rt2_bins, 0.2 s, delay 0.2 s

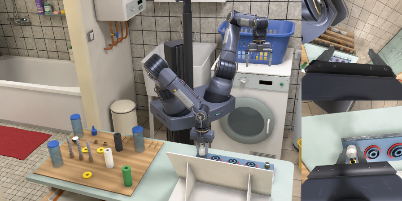R 403 -205 58, 0 0 -100, 76 65 0, 32. L 247 281 353, 17 -11 -98, 56 83 0, 110. Base. Camera 1595 -1024 1125, -80 37 -47, 46 89 -8

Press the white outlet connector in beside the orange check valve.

0 128 128 124 128 128 128 201 128 128 128 128 128 128 0 128 128 128
